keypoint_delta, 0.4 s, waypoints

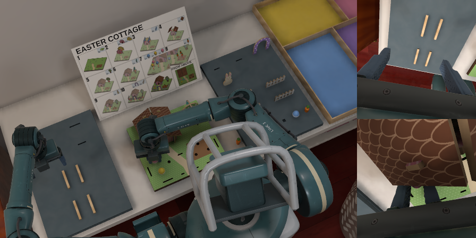R -146 1573 688, 2 100 -3, 99 -1 16, 21. L -457 1397 588, 0 100 0, 91 0 41, 90. Base. Camera 1614, -4 88 47, 100 4 0

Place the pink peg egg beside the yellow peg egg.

R499506499521499503479500496 L500500500 B500500500
